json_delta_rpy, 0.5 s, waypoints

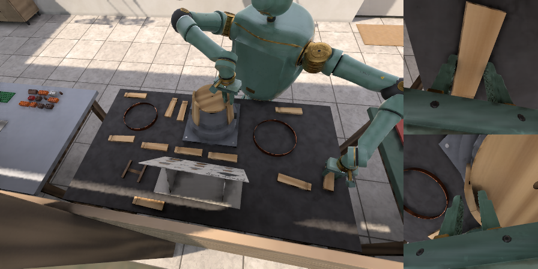R 424 24 244, -2 11 -99, 13 -98 -11, 23. L 344 574 18, 0 0 -100, 31 -95 0, 40. Base. Camera 946 356 943, -37 -38 -85, -64 76 -6

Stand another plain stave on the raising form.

{"right": {"position": {"x": 0.3, "y": 23.1, "z": 37.8}, "rotation": {"roll": 0.7, "pitch": -6.3, "yaw": 3.2}, "grip": 0.27}, "left": {"position": {"x": 15.9, "y": -32.2, "z": 64.7}, "rotation": {"roll": -15.5, "pitch": -1.4, "yaw": 8.9}, "grip": 0.27}}
